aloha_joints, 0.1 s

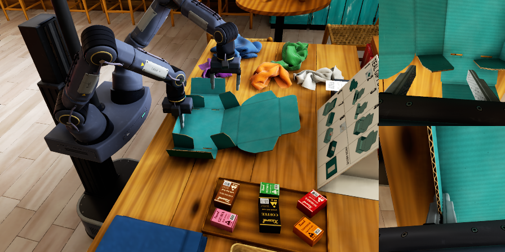R joints -20 42 15 108 -37 49 -39, 393 -12 18, 1 0 -100, 99 17 1, 3. L joints 0 39 19 77 -32 75 -53, 536 150 121, -2 -1 -100, -99 -17 2, 88. Torso joints 430. Base. Camera 842 -902 808, -33 71 -63, 93 35 -9
[-0.005, 0.682, 0.339, 1.344, -0.555, 1.315, -0.925, 0.80, -0.342, 0.726, 0.261, 1.877, -0.652, 0.857, -0.680, 0.02, 0.430, 0.000, 0.000, 0.000]

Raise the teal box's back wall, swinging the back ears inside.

[0.008, 0.703, 0.354, 1.323, -0.583, 1.302, -0.922, 0.80, -0.339, 0.739, 0.256, 1.878, -0.654, 0.850, -0.677, 0.00, 0.430, 0.000, 0.000, 0.000]
